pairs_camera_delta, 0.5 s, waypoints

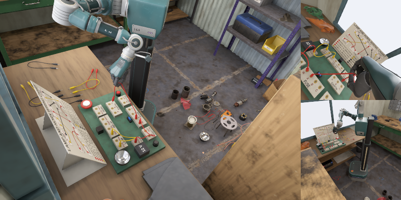R -151 -75 1099, -14 66 74, -61 53 -59, 0, tips 17 42 107, 20 51 108, 6 45 63, -10 43 56, -22 42 51. Base. Camera 1791, 14 -66 -74

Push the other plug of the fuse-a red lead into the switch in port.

position x=+0 y=-1 z=-1 rotation rx=-0.1 ry=+0.1 rz=-0.1 thumb thumb_x=+2 thumb_y=+11 thumb_z=-7 index index_x=+1 index_y=-11 index_z=-8 middle middle_x=+0 middle_y=+0 middle_z=+0 ring ring_x=+0 ring_y=+0 ring_z=+0 little little_x=+1 little_y=+0 little_z=+0
